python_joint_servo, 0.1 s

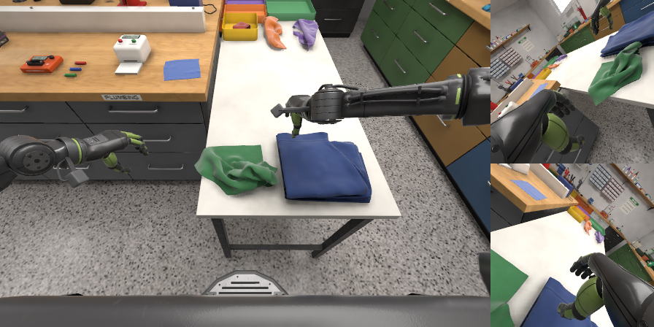R joints 101 37 -122 102 40 -48 89, 576 -146 162, 15 2 -99, 98 9 15, 65, tips 15 6 124, 21 86 125, 4 87 125, -12 86 121, -27 86 110. L joints 23 84 -41 115 86 -27 -11, 440 314 151, 18 -13 -98, -80 56 -22, 50, tips 15 -14 124, 21 -80 125, 4 -79 125, -13 -80 122, -28 -82 110. Torso joints 472. Base. Head 0 55. Camera 95 1 630, 57 0 -82, 0 -100 0
right.servo_j([1.758, 0.650, -2.126, 1.786, 0.700, -0.845, 1.545])
right.gripper.move(0.065)
right.move_thumb(0.015, 0.006, 0.124)
right.move_index(0.021, 0.086, 0.125)
right.move_middle(0.004, 0.087, 0.125)
right.move_ring(-0.012, 0.086, 0.121)
right.move_little(-0.027, 0.086, 0.110)
left.servo_j([0.406, 1.460, -0.717, 2.006, 1.493, -0.478, -0.194])
left.gripper.move(0.050)
left.move_thumb(0.015, -0.014, 0.124)
left.move_index(0.021, -0.080, 0.125)
left.move_middle(0.004, -0.079, 0.125)
left.move_ring(-0.013, -0.080, 0.122)
left.move_little(-0.028, -0.082, 0.110)
torso.move(0.472)
base.move(0.000, 0.000, 0.000)
head.move(-0.001, 0.960)

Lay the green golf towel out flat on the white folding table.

right.servo_j([1.741, 0.556, -2.104, 1.708, 0.783, -0.868, 1.519])
right.gripper.move(0.059)
right.move_thumb(0.015, 0.010, 0.124)
right.move_index(0.021, 0.084, 0.125)
right.move_middle(0.004, 0.084, 0.125)
right.move_ring(-0.012, 0.082, 0.121)
right.move_little(-0.027, 0.084, 0.110)
left.servo_j([0.449, 1.365, -0.704, 2.104, 1.089, -0.641, 0.267])
left.move_thumb(0.015, -0.015, 0.124)
left.move_ring(-0.013, -0.081, 0.122)
